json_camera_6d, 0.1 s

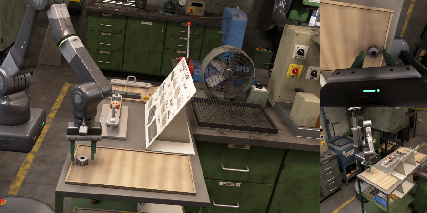R -263 168 1251, -13 90 41, -97 -3 -26, 56. Base. Camera 737, 13 -90 -41
{"arm": {"position": [-0.263, 0.168, 1.251], "rotation": [0.222, 0.426, -0.877, -0.966, -0.025, -0.256], "gripper": 0.056}, "base": [0.000, 0.000, 0.000]}

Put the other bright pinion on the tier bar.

{"arm": {"position": [-0.264, 0.173, 1.254], "rotation": [0.222, 0.425, -0.878, -0.966, -0.025, -0.256], "gripper": 0.056}, "base": [0.000, 0.000, 0.000]}
